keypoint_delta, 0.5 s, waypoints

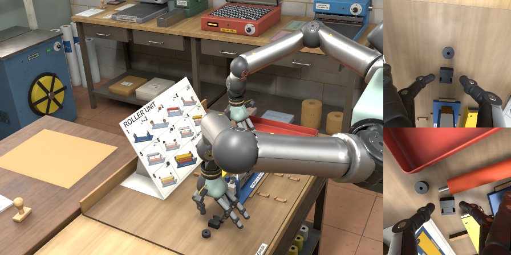R 131 916 1543, 0 100 0, 63 0 -77, 48, tips 0 -34 145, 23 103 129, 0 32 147, -23 101 131. L 16 901 1063, 0 100 0, -86 0 51, 49, tips 0 34 145, 23 -102 129, 0 -32 147, -23 -102 130. Base. Camera 1825, -3 49 87, 100 5 0

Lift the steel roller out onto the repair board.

R522428499498500498502500501t500500500i500500500m500500500r500501499 L528417552505500498497500503t500500500i500500500m500500500r500500500 B500500500
